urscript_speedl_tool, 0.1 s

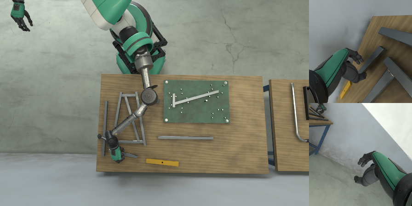R -829 1034 639, -4 91 -42, -9 -42 -90, 40, tips 15 19 124, 24 74 125, 6 74 125, -10 40 66, -21 39 59. L -218 1169 -203, 41 90 -15, 25 5 97, 35, tips 15 -21 124, 24 -72 125, 6 -72 125, -10 -40 66, -21 -39 59. Base. Camera 1200, 0 99 12, 100 0 0

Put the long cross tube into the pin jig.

speedl(in_tool([0.000, 0.000, 0.000, 0.00, 0.00, 0.00]), a=5) # right
rq_move(148) # right
set_thumb([0.000, 0.000, 0.000]) # right
set_index([0.000, 0.000, 0.000]) # right
set_middle([0.000, 0.000, 0.000]) # right
set_ring([0.000, 0.000, 0.000]) # right
set_little([0.000, 0.000, 0.000]) # right
speedl(in_tool([0.027, 0.009, 0.041, 0.00, 0.00, 0.00]), a=5) # left
rq_move(161) # left
set_thumb([0.000, 0.000, 0.000]) # left
set_index([0.000, 0.000, 0.000]) # left
set_middle([0.000, 0.000, 0.000]) # left
set_ring([0.000, 0.000, 0.000]) # left
set_little([0.000, 0.000, 0.000]) # left
set_base([0.000, 0.000, 0.00])
